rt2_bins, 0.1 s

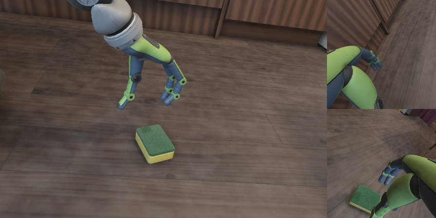R 454 -425 145, 1 0 -100, 92 -40 1, 84, tips 15 -8 143, 23 90 144, 6 91 144. L 713 1 280, 0 0 -100, -100 0 0, 118, tips 15 27 141, 23 -110 144, 6 -110 144. Camera 116 -732 452, 65 49 -58, 67 -73 13

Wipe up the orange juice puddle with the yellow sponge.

0 128 128 128 128 128 128 74 128 128 128 128 128 128 128 128 128 128 128 128 128 128 128 0 128 128 128 128 128 128 128 128 128
